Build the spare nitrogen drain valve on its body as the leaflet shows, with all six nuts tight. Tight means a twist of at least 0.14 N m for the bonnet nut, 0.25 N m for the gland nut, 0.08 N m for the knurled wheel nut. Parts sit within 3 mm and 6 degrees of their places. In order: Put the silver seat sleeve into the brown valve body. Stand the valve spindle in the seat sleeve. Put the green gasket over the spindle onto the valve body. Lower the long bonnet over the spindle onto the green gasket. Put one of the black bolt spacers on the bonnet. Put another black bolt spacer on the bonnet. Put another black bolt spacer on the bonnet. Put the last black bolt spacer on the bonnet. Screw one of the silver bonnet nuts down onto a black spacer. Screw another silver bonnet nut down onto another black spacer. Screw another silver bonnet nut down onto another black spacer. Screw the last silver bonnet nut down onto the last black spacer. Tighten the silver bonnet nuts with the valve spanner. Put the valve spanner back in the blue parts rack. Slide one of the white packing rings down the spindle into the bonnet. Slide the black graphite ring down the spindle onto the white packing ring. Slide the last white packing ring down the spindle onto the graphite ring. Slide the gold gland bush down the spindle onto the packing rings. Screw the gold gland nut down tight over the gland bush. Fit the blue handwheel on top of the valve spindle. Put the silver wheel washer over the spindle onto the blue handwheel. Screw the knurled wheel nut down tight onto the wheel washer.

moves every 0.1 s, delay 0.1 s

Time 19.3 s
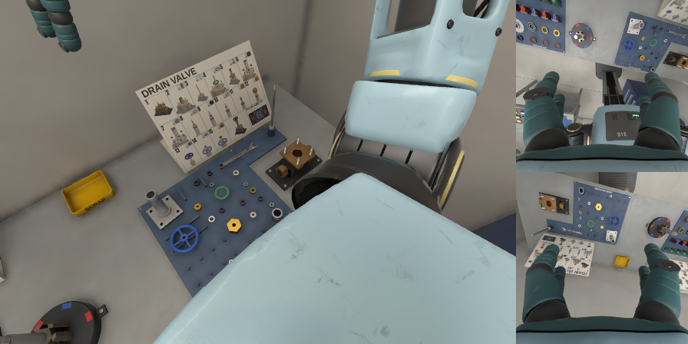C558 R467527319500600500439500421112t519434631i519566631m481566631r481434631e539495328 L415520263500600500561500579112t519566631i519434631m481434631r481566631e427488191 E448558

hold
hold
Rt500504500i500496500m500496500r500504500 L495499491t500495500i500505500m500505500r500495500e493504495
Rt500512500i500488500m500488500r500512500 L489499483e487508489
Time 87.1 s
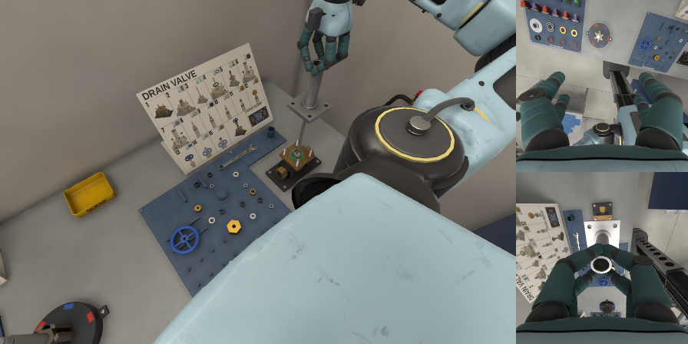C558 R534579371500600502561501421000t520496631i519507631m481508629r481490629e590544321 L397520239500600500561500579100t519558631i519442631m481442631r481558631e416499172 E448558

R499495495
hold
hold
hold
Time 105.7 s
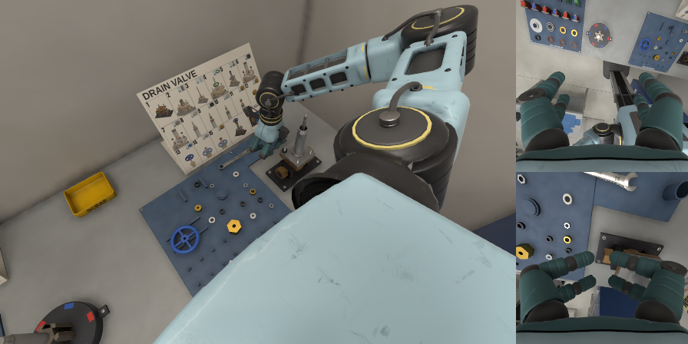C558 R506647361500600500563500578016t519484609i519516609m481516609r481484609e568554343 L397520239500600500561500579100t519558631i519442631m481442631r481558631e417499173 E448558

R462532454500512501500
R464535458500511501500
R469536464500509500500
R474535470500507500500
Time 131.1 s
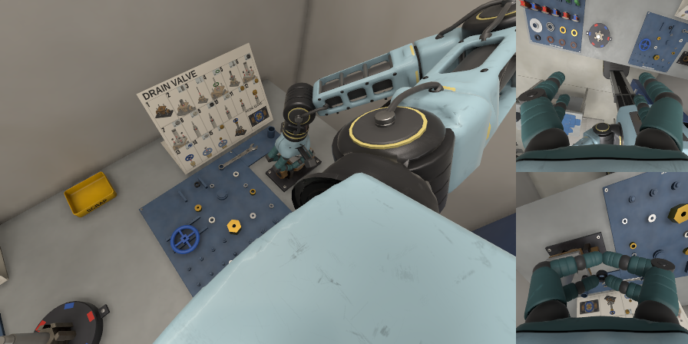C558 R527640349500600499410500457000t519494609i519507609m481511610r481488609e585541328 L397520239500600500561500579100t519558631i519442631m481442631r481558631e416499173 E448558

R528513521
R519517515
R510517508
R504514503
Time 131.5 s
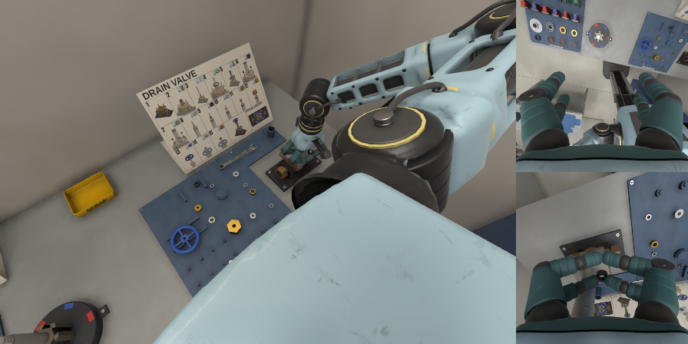C558 R534645355500600499410500457000t519494609i519507609m481511610r481488609e586541328 L396520239500600500561500579100t519558631i519442631m481442631r481558631e416499173 E448558

R502510499
R501505498
R501502498i500499499
hold
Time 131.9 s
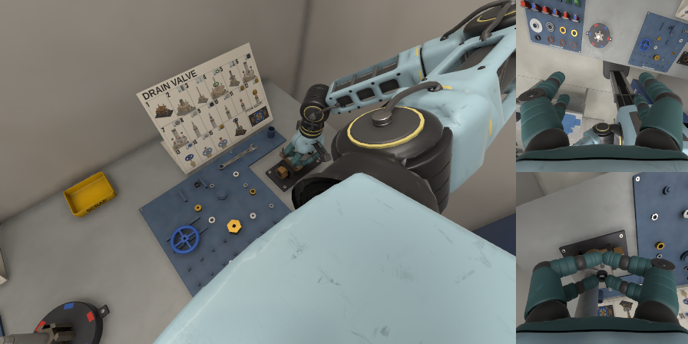C558 R535648356501600499410500457000t519494609i519507609m481511610r481488609e585542329 L397520239500600500561500579100t519558631i519442631m481442631r481558631e416499173 E448558

R500500499
hold
hold
Ri500498499
hold
R500499498
hold
hold
R500499499
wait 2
R500504498
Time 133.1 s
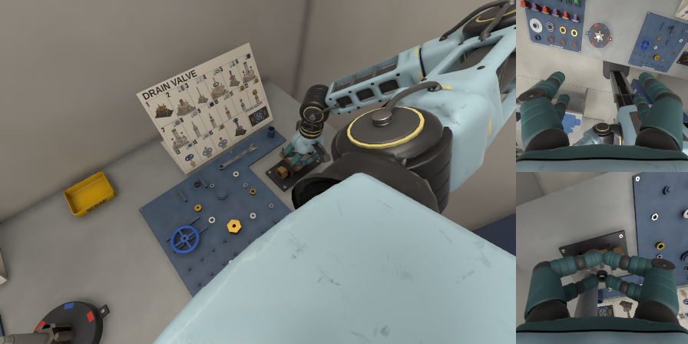C558 R535648355501600499410500457000t519494609i519507609m481511610r481488609e585542329 L397520239500600500561500579100t519558631i519442631m481442631r481558631e416499173 E448558

R501509498
R501511498
R500510499
R500510499i500499499
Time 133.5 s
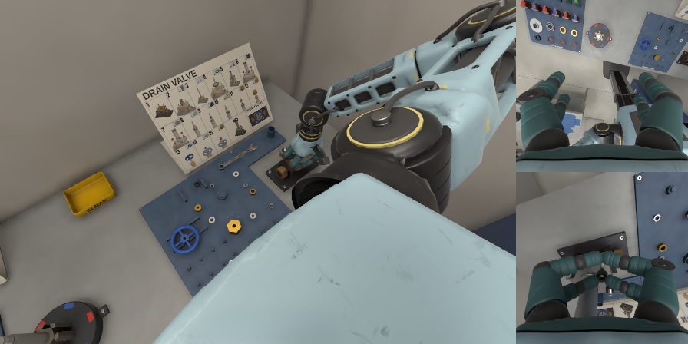C558 R535652355501600499410500457000t519494609i519507609m481511610r481488609e583543331 L397520239500600500561500579100t519558631i519442631m481442631r481558631e416499173 E448558

R500510499
R501509498
R501506499i500498499
R501503499
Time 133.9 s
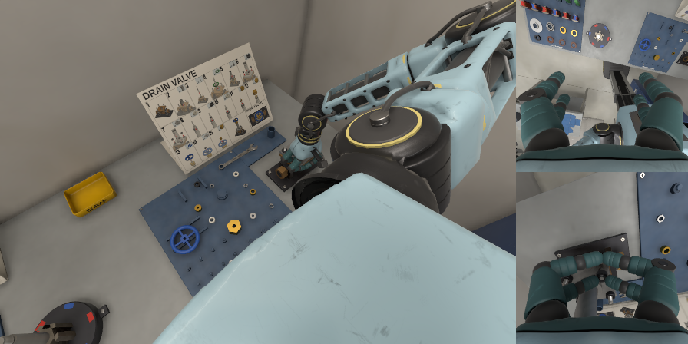C558 R535655355501600499410500457000t519494609i519507608m481511610r481488609e582545332 L397520239500600500561500579100t519558631i519442631m481442631r481558631e416499173 E448558

R500501499
hold
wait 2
R500498499t500500499i500499499m500497498r500503498
R500495499t500496500i500503500m500500499r500500499
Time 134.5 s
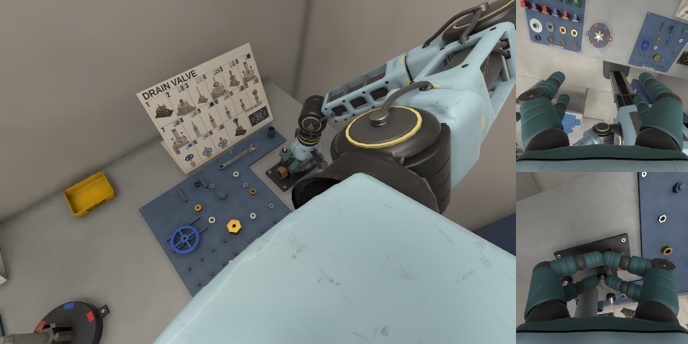C558 R535656355501600499410500457000t519494609i519507608m481511610r481488609e581545332 L397520239500600500561500579100t519558631i519442631m481442631r481558631e416499173 E448558

R500488499t500491500i500507500m500503499r500497499
R499481498t500491501i500509501m500505500r500496500
R496477494500499499500m500505500r500496500
R491477489500497500500m500503500
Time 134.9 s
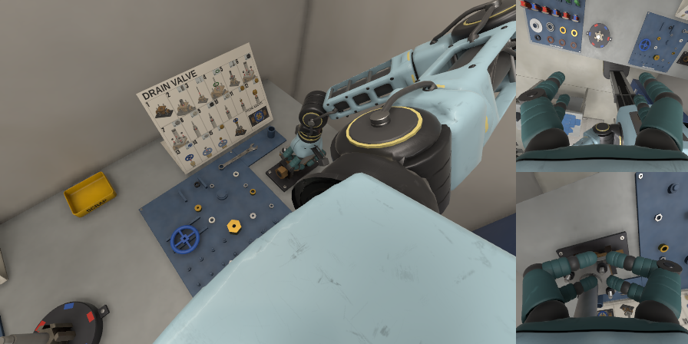C558 R534650355501600500410501457013t519485609i519515609m481515609r481485609e584543330 L397520239500600500561500579100t519558631i519442631m481442631r481558631e416499173 E448558

R485483482500491500500
R479490478500484500500
R474502473500476500500
R471514469500469500500
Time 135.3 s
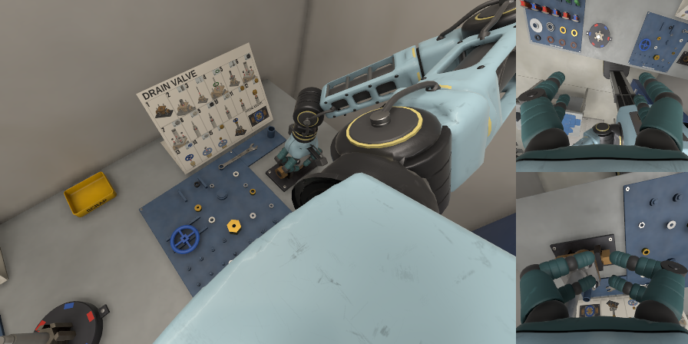C558 R527646348501600500418501442016t519484609i519516609m481516609r481484609e583543331 L397520239500600500561500579100t519558631i519442631m481442631r481558631e416499173 E448558

R472528464500461501500
R476538462500455501500
R482543465499456501500
R489545471500462501500
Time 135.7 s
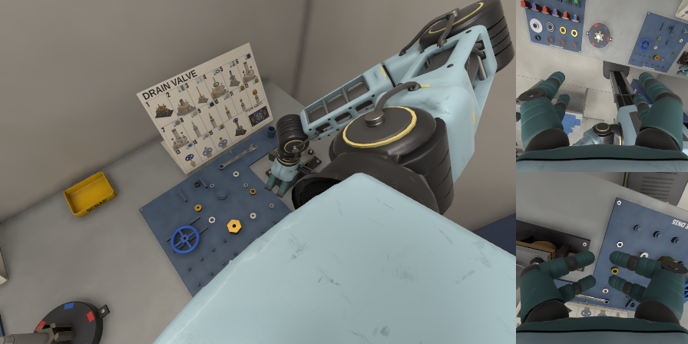C558 R519658336501600500457501410016t519484609i519516609m481516609r481484609e574551339 L397520239500600500561500579100t519558631i519442631m481442631r481558631e417499173 E448558

R494541481500473501500
R497536488500482501500
R499526494500491500500
R500518497
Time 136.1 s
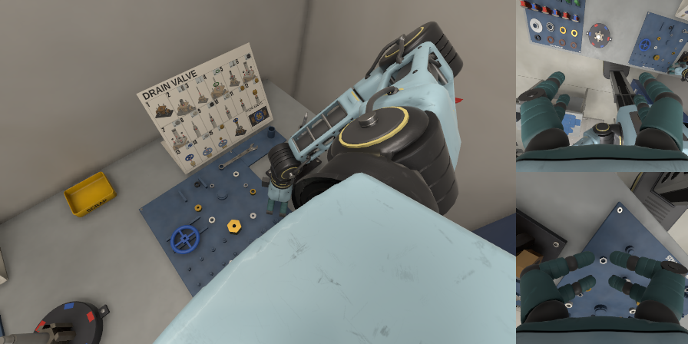C558 R517672331500600500483500402016t519484609i519516609m481516609r481484609e567560342 L397520239500600500561500579100t519558631i519442631m481442631r481558631e417499173 E448558

R500510499
R501506499
hold
hold
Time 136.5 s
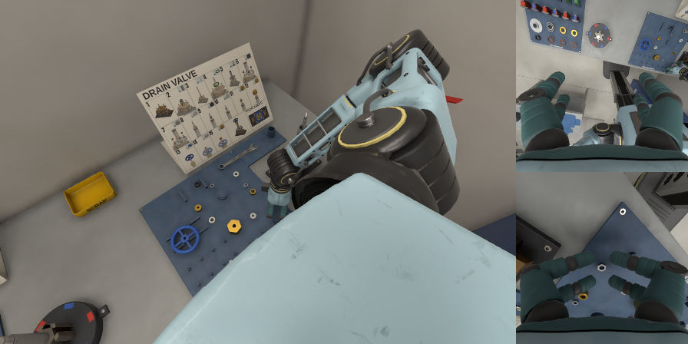C558 R517675331500600500483500401016t519484609i519516609m481516609r481484609e565562343 L397520239500600500561500579100t519558631i519442631m481442631r481558631e417499173 E448558

hold
R500507499t500501500i500499500e493502503
R501514499t500502499i500496498m500497499r500503499
R501517499t500501500i500499500m500499500r500501500
R501514499i500499500m500499500r500501500
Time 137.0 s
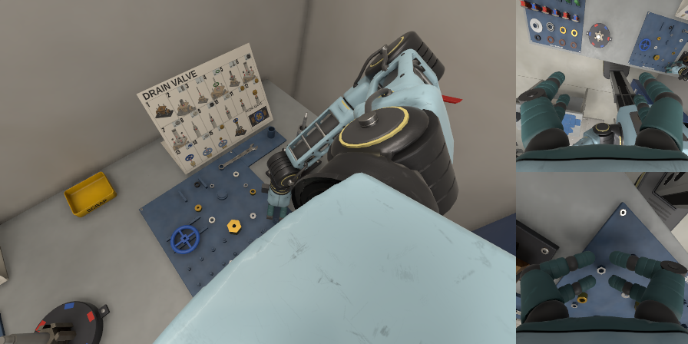C558 R517679331500600500483500401013t519485609i519515609m481515609r481485609e562564344 L397520239500600500561500579100t519558631i519442631m481442631r481558631e416499173 E448558

R500508499
hold
hold
hold
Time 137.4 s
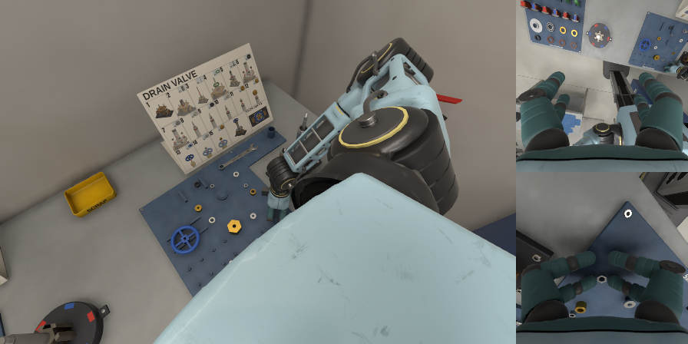C558 R517682331500600500483500401013t519485609i519515609m481515609r481485609e561566344 L397520239500600500561500579100t519558631i519442631m481442631r481558631e417499173 E448558

hold
Rt500505500i500495500m500495500r500505500
hold
Rt500505500i500495500
Rt500505500i500495500m500495500r500505500
